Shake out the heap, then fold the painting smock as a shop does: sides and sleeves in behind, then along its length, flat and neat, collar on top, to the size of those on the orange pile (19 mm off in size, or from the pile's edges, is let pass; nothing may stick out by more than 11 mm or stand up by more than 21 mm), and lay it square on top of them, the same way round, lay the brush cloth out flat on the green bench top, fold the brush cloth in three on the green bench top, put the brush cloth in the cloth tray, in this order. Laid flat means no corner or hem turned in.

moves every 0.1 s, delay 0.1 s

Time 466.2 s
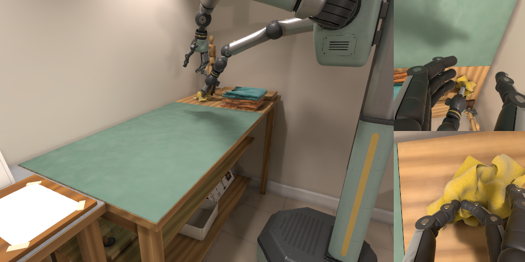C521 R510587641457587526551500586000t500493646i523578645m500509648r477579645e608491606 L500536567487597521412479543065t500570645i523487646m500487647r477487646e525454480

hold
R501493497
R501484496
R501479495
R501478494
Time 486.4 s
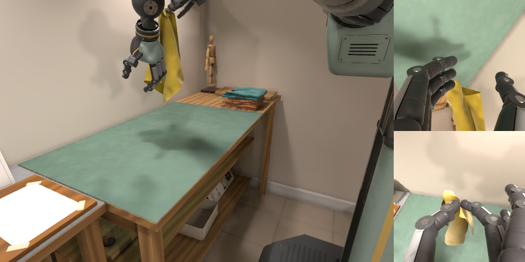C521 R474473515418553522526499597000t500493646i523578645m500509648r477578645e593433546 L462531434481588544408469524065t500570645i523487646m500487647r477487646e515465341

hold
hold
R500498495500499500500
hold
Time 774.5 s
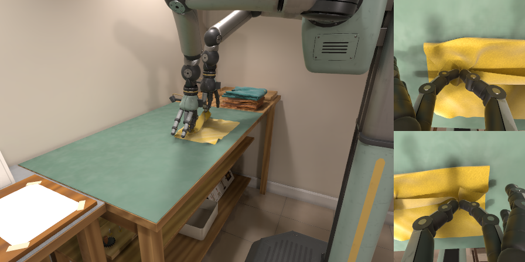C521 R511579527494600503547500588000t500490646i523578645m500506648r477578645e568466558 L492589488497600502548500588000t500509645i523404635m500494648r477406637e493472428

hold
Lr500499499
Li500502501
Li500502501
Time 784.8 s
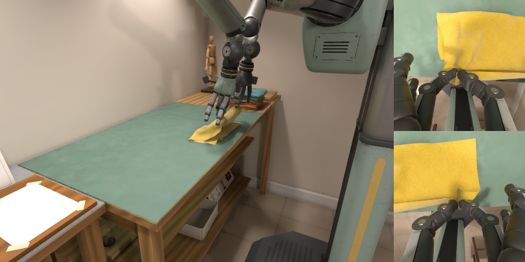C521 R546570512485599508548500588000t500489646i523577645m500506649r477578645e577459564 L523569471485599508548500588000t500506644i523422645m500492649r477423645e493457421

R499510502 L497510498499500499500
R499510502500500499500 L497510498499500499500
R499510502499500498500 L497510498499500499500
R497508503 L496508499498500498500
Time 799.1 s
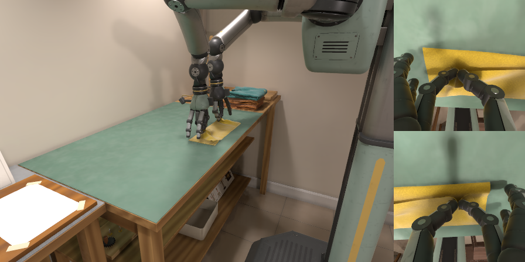C521 R526588522510599494548500588000t500488646i523577645m500505649r477578645e568473560 L505588482506600496548501588000t500506644i523422645m500491649r477423645e492472426

R498504501500500499500 L499504503
R499502500 L500502502
hold
hold
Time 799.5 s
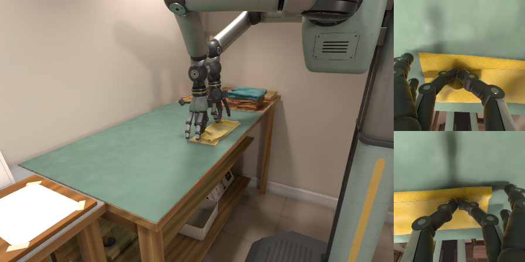C521 R524590522512599494548500588000t500488646i523577645m500505649r477578645e567474558 L505590484506600496548501588000t500506644i523422645m500491649r477423645e492473427

hold
hold
R502500499500500501500 L501500497
R503500499 L502500496501500501500
R504500499501500502500 L503500495
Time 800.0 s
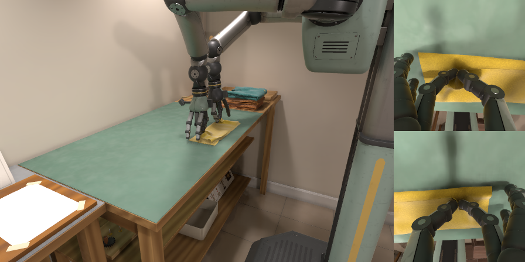C521 R525590522512599494548500588000t500488646i523577645m500505649r477578645e567474559 L505590484506600496548501588000t500506644i523422645m500491649r477423645e492473427

R503500499502500502500 L503500494501500501500
R504500498501500502500 L504500494501500502500
R503499498501500502500 L503499495
R502499499 L502499497
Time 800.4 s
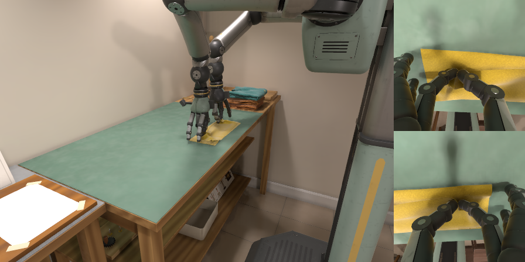C521 R526591522509600495548500588000t500488646i523577645m500505648r477578645e568474560 L506590481503600498548500588000t500506644i523422645m500491649r477423645e492473425

hold
hold
R502500501t500511495i500503499m500485492r500503499 L500500497t500495497i500498499m500517491r500497499
R503500502t500499498i500511494m500501497r500512494 L499499495t500507500i500489494m500502496r500488494
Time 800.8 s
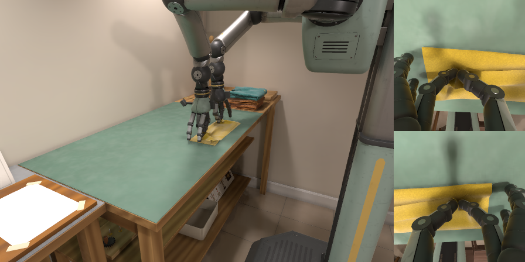C521 R526591522508600496548500588000t500488646i523577645m500505648r477578645e569474560 L506590481503600498548500588000t500506644i523422645m500491649r477423645e491473425

R504499504t500486498i500518490m500517498r500515492 L498499495t500520500i500483490m500486497r500484491
R504499505t500481499i500516490m500524499r500518489 L497499495t500523501i500481488m500479498r500483489
R503499503t500482499i500513491m500523500r500515489 L498499496t500521500i500484489m500479499r500486490
R503499502t500489500i500510492m500513500r500510492 L499499496t500512500m500488500r500489492
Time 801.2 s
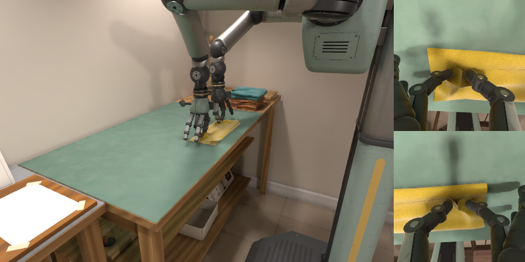C521 R527591524508600496548500588027t500477645i523594636m500521647r477595635e570474561 L505590479503600498548500588027t500523645i523405635m500479647r477406636e491473423

R503499503m500505500 L499499496t500505500
R503500503m500501500r500504496 L498500496
R503500503 L498500496
R502499503 L499499496
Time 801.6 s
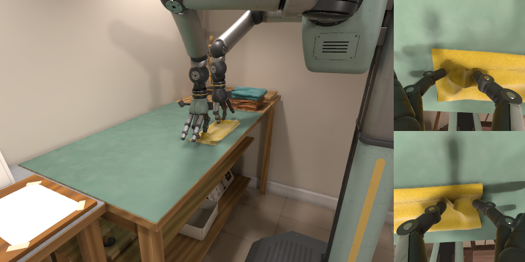C521 R528591525508600496548500588042t500469645i523602630m500529647r477599632e571474562 L504590477503600498548500588042t500531645i523397629m500471647r477398629e490472422

hold
L500499499
hold
R501498499 L501499499
R502493499501500502500 L502493499501500501500
R503487499502500503500 L502487498501500502500e501489498
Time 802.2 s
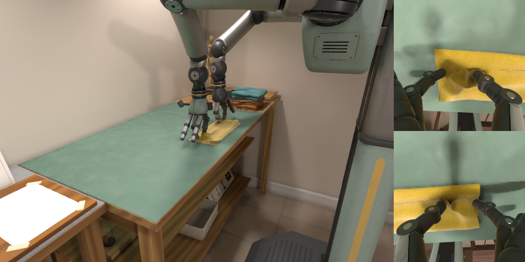C521 R529591526508600496548500588042t500469645i523602629m500529647r477599632e572474563 L503590476503600498548500588042t500531645i523397629m500471647r477398629e490472421

R504484499502500504500e505488503 L502484497501500502500
R506484499502500504500 L502484497501500502500
R504483499502500504500 L501483498501500502500
R504485499502500503500 L502486497501500502500
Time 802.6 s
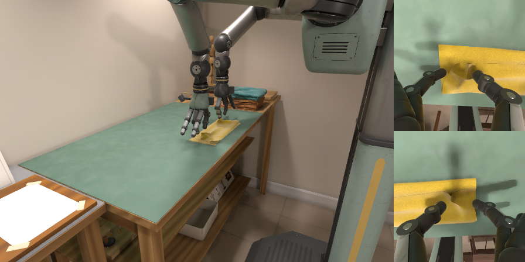C521 R530585526503600498548500588042t500469645i523602629m500529647r477599633e575468565 L504585476501600499548500588042t500531645i523397629m500471647r477398629e490466419

R503484499502500503500 L501485498501500502500
R503485499502500503500 L501486498501500502500
R502490499 L501490498
hold
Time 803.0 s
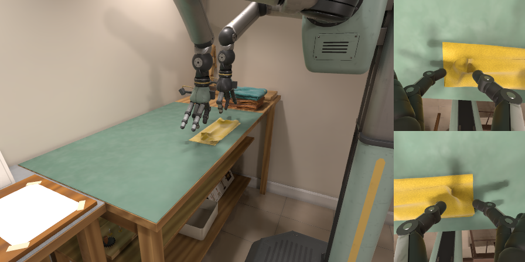C521 R531578526497600502548500588042t500469645i523602629m500529647r477599633e577464566 L504578475497600501548500588042t500531645i523397629m500471647r477398629e490462416

hold
hold
hold
R499503497498500501500t500498500m500502500 L503503503502500499500t500501500m500498500
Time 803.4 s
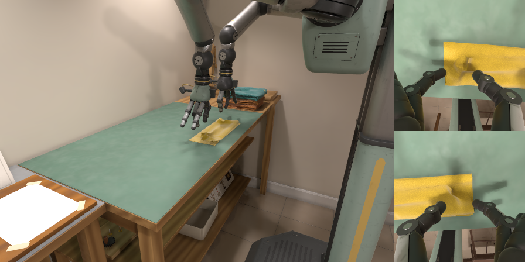C521 R531577526497600502548500588042t500469645i523602629m500529647r477599633e578464566 L504577475497600501548500588042t500531645i523397629m500471647r477398629e490462416

R496506496496500502500t500495500m500505500 L505506506504500497500t500505500m500495500
R494508496495500502500t500494500m500506500 L505508507504500496500t500506500m500494500
R494508495494500502500m500505500 L505509508504500496500m500495500
R494508495494500502500 L505509507504500497500
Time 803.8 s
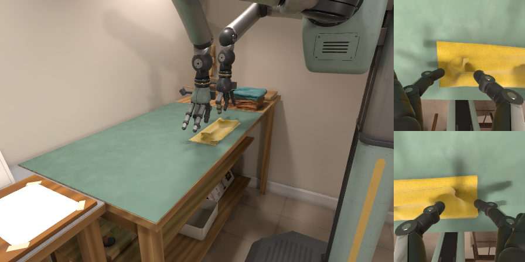C521 R530579524495600498548504588047t500467645i523602629m500532647r477599633e578466568 L505579477500600505548496588046t500533645i523397629m500468647r477398629e490464415

R495508494495500501500 L505507508505500497500
R495507494495500501500 L505507508505500496500
R495507494495500502500 L505507507504500497500t500501500
R498507497 L504508504502500498500
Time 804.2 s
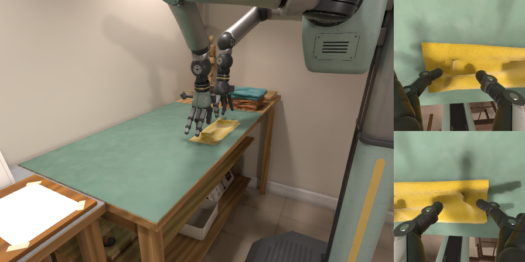C521 R526583522493599489548513587054t500464645i523602629m500535647r477599633e579470569 L507583481506599512548487587054t500536645i523397629m500465647r477398629e489469413

R500506499499500501500 L502507501
R501506499 L501506499
R501507499 L501506499
R500506499 L501506499
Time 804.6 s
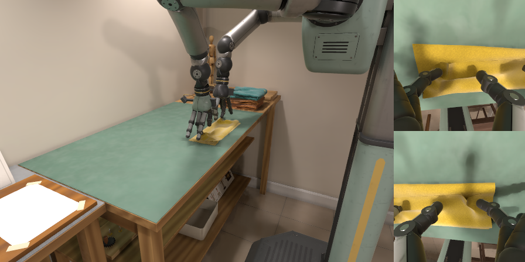C521 R525587521492599486548516586054t500464645i523602629m500535647r477599633e580473569 L508587483508599514547484587054t500537645i523397629m500465647r477398629e488472414

R500506499 L500506499
R501507500 L500506499
R502506500 L501505499
R502503499 L501503499
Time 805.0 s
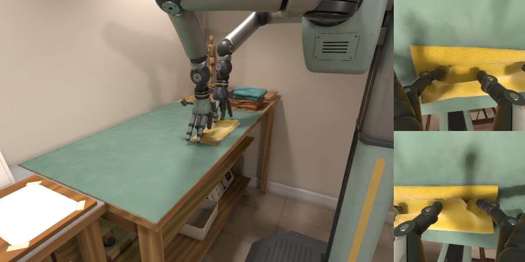C521 R525590521492599486547517586054t500464645i523602629m500535647r477599633e579475569 L508590482508599514547484587054t500537645i523397629m500465647r477398629e488474414

R501501499
hold
hold
hold
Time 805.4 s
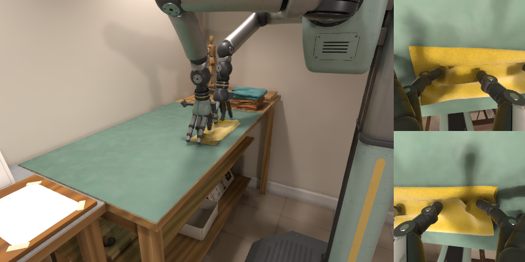C521 R525591521492599486548516586054t500464645i523602629m500535646r477599633e579476569 L508590482508599514547484587054t500537645i523397629m500465646r477398629e488474415

Rm500501501
Rm500502501 L500500499
L499500498
R501501500 L498501497m500499501
R501502500 L497501497m500498501
L497500497
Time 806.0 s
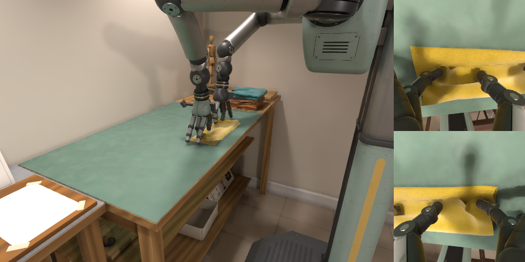C521 R525591521492599486547516587054t500463645i523602629m500535646r477599633e579476569 L507591482508599514547484587052t500537645i523397629m500467646r477398629e488475414

R501502500m500503501 L497500497m500496501
R501502501 L497501497m500495501
R502501502 L497501497
R502501503m500504501 L498500496
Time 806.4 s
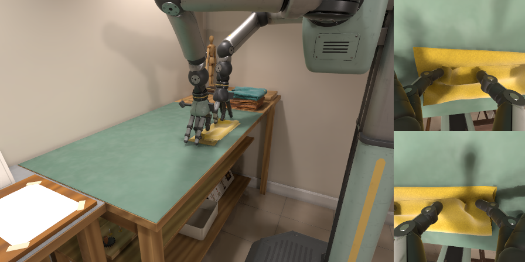C521 R525591521492599486548516586053t500463645i523602629m500534646r477599633e579476569 L506591481508599514547484587052t500537645i523397629m500468646r477398629e488474413

Rm500505501 L497500496m500493501
R501501503m500507501 L498500497m500493500
R502501503 L498501496m500493500
R502502503m500508501 L498501496
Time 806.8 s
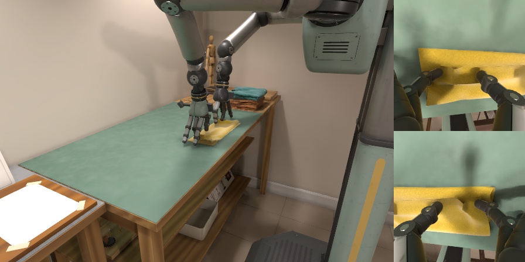C521 R526591522492599486548516586051t500463645i523602629m500532646r477599633e580476569 L505590480508599514547484587054t500537645i523397629m500465647r477398629e488474412

R502502502m500509501 L498500496
R502501503 L498500497m500494501
R502501503m500510502 L498501497
R503502503m500510502 L497501497
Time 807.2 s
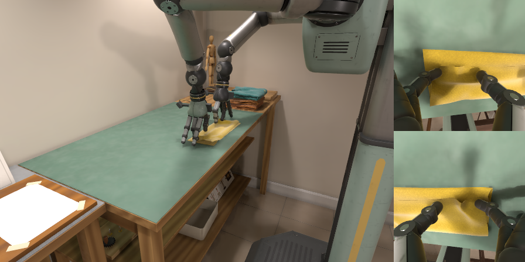C521 R526591523492599486547516587052t500463645i523602629m500533646r477599633e580476570 L504590479508599514547484587055t500537645i523397629m500464646r477398629e488474411

R503502503m500511502 L497501497
R503502503 L498501497
R502502503m500512501 L498501497
R502502503m500512501 L498501497
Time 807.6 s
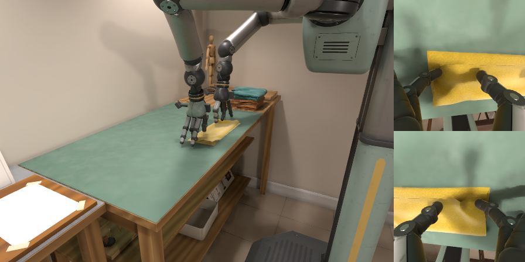C521 R526591524492599486547516587052t500463645i523602629m500533646r477599633e581476570 L502590478508599514547484587055t500537645i523397629m500465646r477398629e488474410

R502502504m500513501 L498501497
L498501498
R502502502
hold
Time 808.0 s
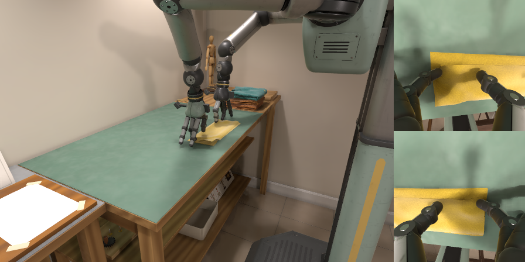C521 R526591525492599486547516586054t500463645i523602629m500535646r477599633e581476571 L502590477508599513547484587054t500537645i523397629m500465646r477398629e487474409

hold
Lm500494502
R502501501 L500500499
R503497500 L501496499
R503493500 L501492499
R502490500e501492500 L501489500m500496500
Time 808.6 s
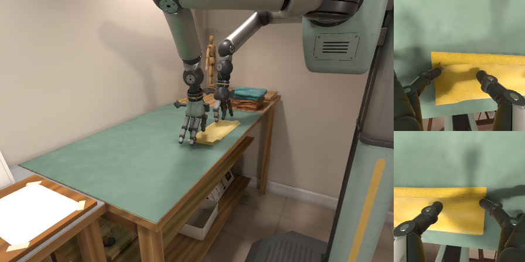C521 R527590525492599486547516587062t500463645i523602629m500543647r477599633e582475571 L502589477508599513547485587058t500537645i523397629m500461648r477398629e487473408

R502487499m500495500 L502487499m500503499
R506485498502500498500m500491499 L505486495498500502500m500505499
R510484497505500497500m500491499 L507484493495500503500
R512483497507500497500 L508483491494500503500
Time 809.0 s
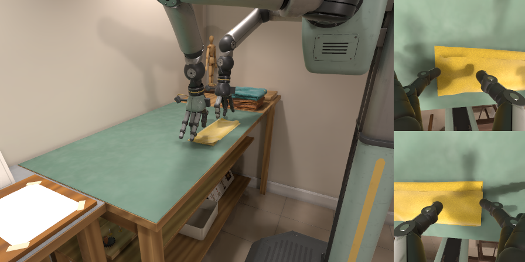C521 R529584525493599488548514587058t500463645i523602629m500539647r477599633e582471571 L502584476506599511547487587056t500537645i523397629m500463647r477398629e488470407

R513483497507500497500 L507483490494500503500
R513483496506500496500 L508484490493500504500e505483513
R512485497506500496500 L507485492494500504500
R508491498 L505491496496500502500
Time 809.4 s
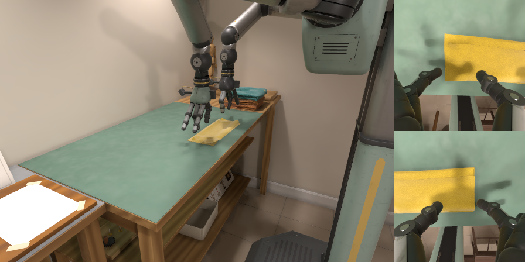C521 R534577524498600498548503587055t500463645i523602629m500536646r477599633e580465568 L505577472501600502548498588055t500537645i523397629m500464647r477398629e489463411

hold
L500500499
hold
hold
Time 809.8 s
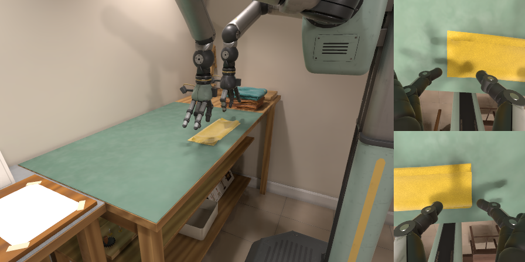C521 R535576524500600500548500588055t500463645i523602629m500536646r477599633e579463567 L506575471500600500548501588055t500537645i523397629m500464647r477398629e490461413

hold
hold
hold
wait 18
R502507501501500502500t500503500m500497500 L502490492501500501500
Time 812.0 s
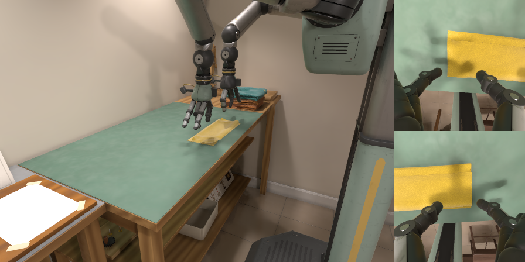C521 R535576524500600500548500588055t500463645i523602629m500536646r477599633e579463567 L506575471500600500548501588055t500537645i523397629m500464647r477398629e490461413

R503515502502500505500t500505500m500495500 L503480485502500503500
R505518501502500506500m500495500 L504476482502501504500
R505518501501500506500t500502500r500504497e506518507 L504477483501501503500
R505518502501500507500t500509498i500497503m500487497r500502498e509523509 L503477484501500503500
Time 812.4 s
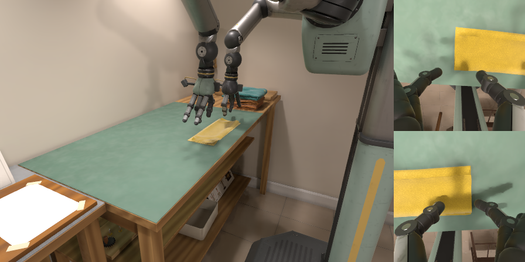C521 R536582525493600502548501588047t500467645i523602629m500532647r477599632e580467569 L507567465495600502548500588055t500537645i523397629m500464647r477398629e490456406

R504517502502501506500t500501500i500501500m500499500r500503497 L502478485502500503500
R502513501501500504500r500502498 L501480486502500502500
R500509499m500505501 L500481486501500502500
R500507499 L500481486500500502500e504486486
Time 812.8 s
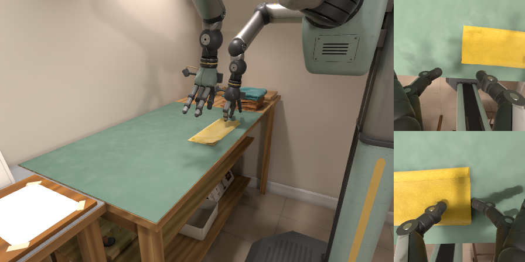C521 R537589526486599504548504588042t500470645i523602630m500529646r477602630e582474571 L507558459491600505548500588055t500537645i523397629m500464647r477398629e491450397

R501506499 L501481486500500502500
R501507500 L501481487501500502500
R501507500i500502498 L500483488501500502500
Rm500500501 L500489492
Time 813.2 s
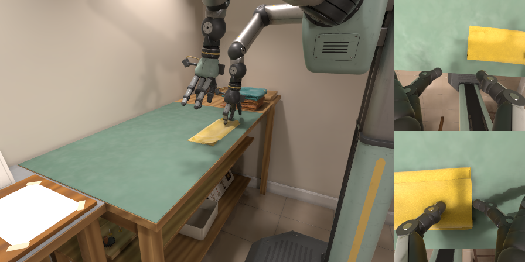C521 R537592525486599504548504588043t500469645i523601631m500530645r477602629e582476571 L507550453488599506548500588055t500537645i523397629m500464647r477398629e494444389

R500503499
hold
Rm500500502
hold
